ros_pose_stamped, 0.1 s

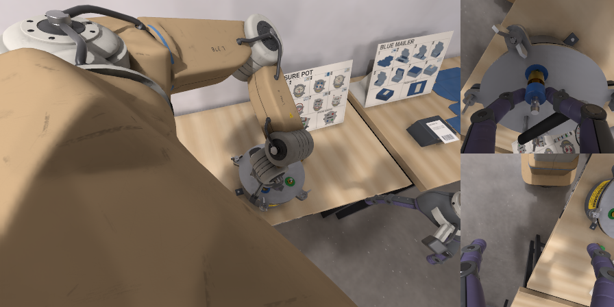R 399 -94 369, 0 0 -100, 0 100 0, 126, tips 0 -74 146, 0 74 147. L 295 188 197, 24 8 -97, -40 92 -3, 18, tips 0 16 145, 0 -18 146. Base. Head 55 60. Camera 54 55 823, 28 41 -87, 82 -57 0
right_pose: {position: {x: 0.3988, y: -0.0938, z: 0.3688}, orientation: {x: 0.000, y: -1.000, z: 0.001, w: 0.001}}
right_gripper: {position: 0.1261}
right_thumb: {thumb_x: 0.0000, thumb_y: -0.0744, thumb_z: 0.1461}
right_index: {index_x: 0.0000, index_y: 0.0736, index_z: 0.1467}
left_pose: {position: {x: 0.2946, y: 0.1885, z: 0.1974}, orientation: {x: -0.205, y: 0.971, z: 0.013, w: 0.125}}
left_gripper: {position: 0.0177}
left_thumb: {thumb_x: 0.0000, thumb_y: 0.0158, thumb_z: 0.1452}
left_index: {index_x: 0.0000, index_y: -0.0185, index_z: 0.1461}
base: {forward: 0.0000, left: 0.0000, turn_left: 0.000}
head: {pan: 0.959, tilt: 1.046}

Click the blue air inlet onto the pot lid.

right_pose: {position: {x: 0.3989, y: -0.0938, z: 0.3688}, orientation: {x: 0.000, y: -1.000, z: 0.000, w: 0.001}}
left_pose: {position: {x: 0.2945, y: 0.1887, z: 0.1930}, orientation: {x: -0.205, y: 0.971, z: 0.013, w: 0.125}}
left_gripper: {position: 0.0030}
left_thumb: {thumb_x: 0.0000, thumb_y: -0.0136, thumb_z: 0.1284}
left_index: {index_x: 0.0000, index_y: 0.0262, index_z: 0.1166}
